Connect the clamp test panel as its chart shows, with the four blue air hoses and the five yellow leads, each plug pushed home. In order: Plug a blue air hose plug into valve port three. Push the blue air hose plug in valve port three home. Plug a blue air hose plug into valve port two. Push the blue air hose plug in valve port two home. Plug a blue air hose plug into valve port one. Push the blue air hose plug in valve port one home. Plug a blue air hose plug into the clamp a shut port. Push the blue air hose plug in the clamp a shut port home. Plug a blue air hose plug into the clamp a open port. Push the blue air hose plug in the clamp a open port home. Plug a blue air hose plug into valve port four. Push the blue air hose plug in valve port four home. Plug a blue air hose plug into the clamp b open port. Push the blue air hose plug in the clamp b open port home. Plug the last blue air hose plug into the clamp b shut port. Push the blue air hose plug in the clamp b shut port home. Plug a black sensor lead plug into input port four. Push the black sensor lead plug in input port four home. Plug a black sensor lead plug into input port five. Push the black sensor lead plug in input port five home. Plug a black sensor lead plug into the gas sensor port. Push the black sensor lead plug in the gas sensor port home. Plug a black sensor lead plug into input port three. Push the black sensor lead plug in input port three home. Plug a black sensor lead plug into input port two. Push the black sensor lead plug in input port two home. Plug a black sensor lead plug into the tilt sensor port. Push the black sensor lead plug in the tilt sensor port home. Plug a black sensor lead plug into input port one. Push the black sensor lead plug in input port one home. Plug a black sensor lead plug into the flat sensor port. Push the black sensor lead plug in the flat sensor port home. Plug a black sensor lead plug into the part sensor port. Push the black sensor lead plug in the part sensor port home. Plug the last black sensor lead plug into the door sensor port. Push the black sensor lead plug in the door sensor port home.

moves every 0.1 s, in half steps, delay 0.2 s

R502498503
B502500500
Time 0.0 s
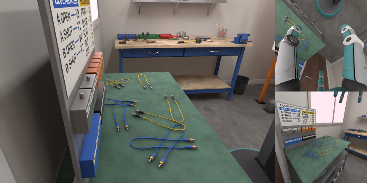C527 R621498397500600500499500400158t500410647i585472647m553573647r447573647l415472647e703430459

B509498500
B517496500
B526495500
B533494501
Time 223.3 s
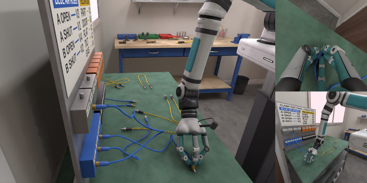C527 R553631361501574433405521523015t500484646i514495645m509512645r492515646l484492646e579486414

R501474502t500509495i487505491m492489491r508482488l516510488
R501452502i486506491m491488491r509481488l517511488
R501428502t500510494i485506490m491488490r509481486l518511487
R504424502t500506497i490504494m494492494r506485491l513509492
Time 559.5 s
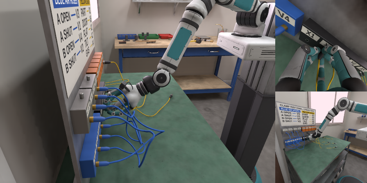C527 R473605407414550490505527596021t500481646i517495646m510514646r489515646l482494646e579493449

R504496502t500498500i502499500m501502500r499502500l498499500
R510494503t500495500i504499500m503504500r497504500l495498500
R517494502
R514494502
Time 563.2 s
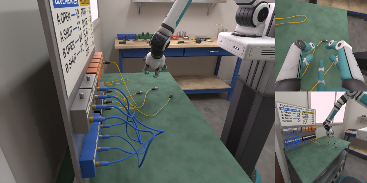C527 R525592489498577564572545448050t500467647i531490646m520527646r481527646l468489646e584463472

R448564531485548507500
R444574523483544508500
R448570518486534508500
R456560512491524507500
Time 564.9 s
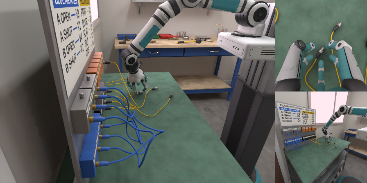C527 R507626500524588540525534409050t500467647i531490646m520527646r481527646l468489646e564497485

R507512505t500505500i496501500m497496500r503496500l504502500
R504508502t500508500i492502500m495493500r505493500l507503500
R504508502t500510500i490503500m494491500r506492500l510503500
R504508502t500511500i489504500m493491500r506491500l511503500
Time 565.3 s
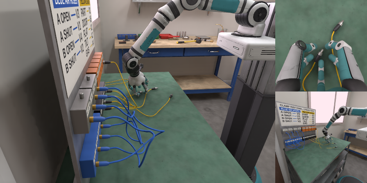C527 R509630501524588540525535410045t500470647i529490646m518525646r482524646l470490646e564500485

R502506503t500512500i489504500m493490500r506492501l511503500
R504504505t500510500i489504500m493491500r506492501l503501500
Rt500504497i493502495m496494495r502495496l507504495
Rt500509492i484505487m490486487r508486488l518509487
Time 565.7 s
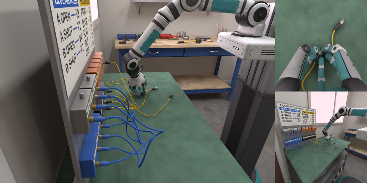C527 R508631501524588540525535409020t500483647i518494647m511515647r490515646l480492647e563501485

Rt500516486i476508478m485480478r513478478l529513478
R501494502t500517486i478508480m486481480r513476478l528513478
R500480500t500514489m489484484l525513479
R500466500t500512491m489485485
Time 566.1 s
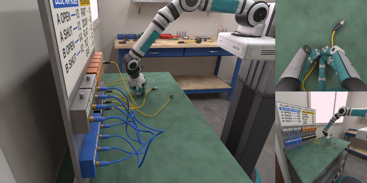C527 R509632501524588540525535410004t500491641i510496641m504506639r495513642l487491643e563502485

R501468502l524515479
R501478502
hold
hold
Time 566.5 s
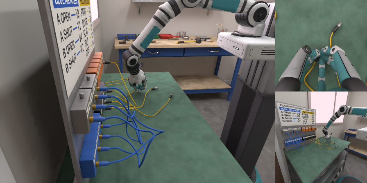C527 R509626501524588541525535410003t500492640i510497641m504506639r495512642l487490643e564498485

hold
hold
R498496507499490498500
R493494511498480497500
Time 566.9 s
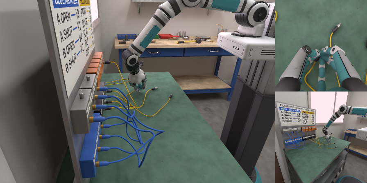C527 R509625501524588541525535410003t500492640i510497641m504506639r495512642l487490643e564497485

R491494515495476497500
R490494516495472497500
R488494517498468497500
R488494517498466497500
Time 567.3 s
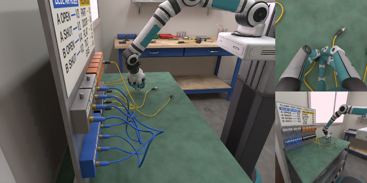C527 R507625503520589542539532413003t500492640i510497641m504506639r495512642l487490643e564496486

R487496515496464495500
R485494517495462494500
R484496515495458494500
R484496512495456497500
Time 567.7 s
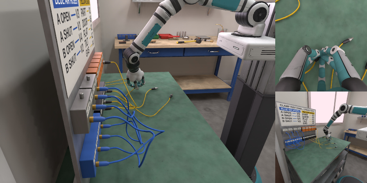C527 R503624507512589544561528426003t500492640i510497641m504506639r495512642l487490643e565494487

R483496508496452495500
R482496506498448494500
R481498505498442494500
R482498504499440496500
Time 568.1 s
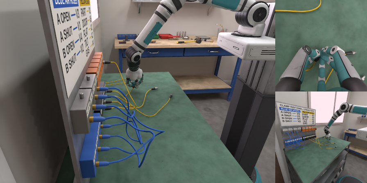C527 R499624509501590543584522451003t500492640i510497641m504506639r495512642l487490643e566491488

R484500502501438494500
R484500502501438494500
R485502504502442496500
R484504502502446496500
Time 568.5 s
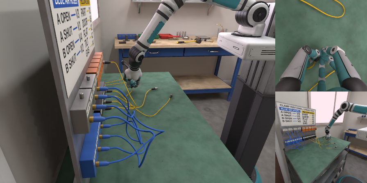C527 R494624509488590541598518488003t500492640i510497641m504506639r495512642l487490643e566488489

R484506502500452497500
R482506504502458499500
R482506504502466499500
R483508501502474499500i479507482m490485486
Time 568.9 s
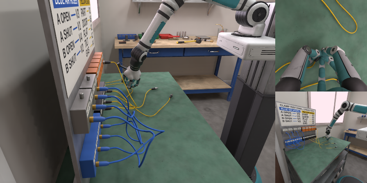C527 R489625509474591534593515532003t500492640i510497641m504506638r495512642l488490643e567487491

R486508501500484500500m492488489
R485510504500490500500
R485514510
R487520513
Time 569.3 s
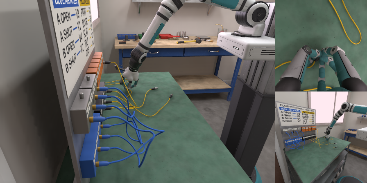C527 R486627509470591530587513547001t500492640i510497641m501504636r495513642l488490642e566489493

R493514511
R499502506t500511492i479506483m493488490r512478481l522515481
R501490502t500503497i488504491m498495497r507485489l514512488
R503484500t500488504i506498501m509510506r495501499l496505499
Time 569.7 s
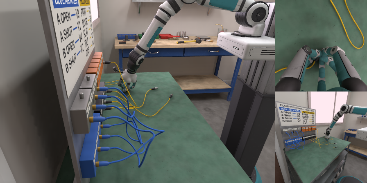C527 R483631511470591529586513549001t500492640i510497641m501504636r495513642l488490642e564493494

R501482502t500479506i520493506m517522510r487513504l482500504
R501480502t500478506i521493506m518523510r485515504l481497504
R506472498t500484504r486514504l482498504
R511466494r494506502l492499502
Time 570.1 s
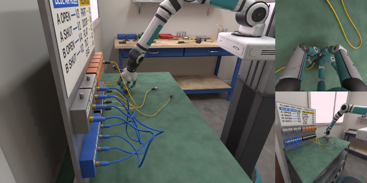C527 R483629511469590529586513549015t500483643i515495642m507510640r491516643l484492643e565491494

R514472489508508507500r499501501
R513478485515516513500
R514482479521520517500
R517484474526522520500
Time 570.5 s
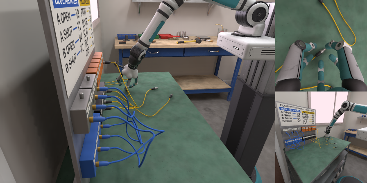C527 R485622509468588534588514546051t500467647i531490647m519527646r480527647l468490647e567486493

R522488473526522520500
R516492482517514515500
R508496494
R504498502501502502500
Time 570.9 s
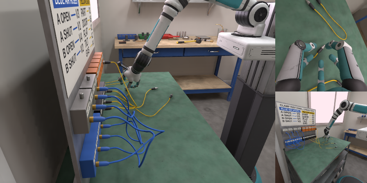C527 R488619504463576553591520535050t500467647i531490647m520527646r480527647l468490647e568487482

hold
R501498502
hold
hold
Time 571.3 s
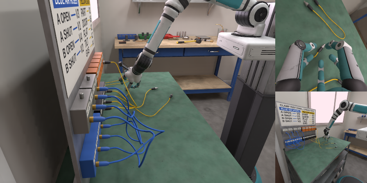C527 R488619503462574555592521534050t500467647i531490647m520527646r480527647l468490647e568487480

hold
hold
hold
hold
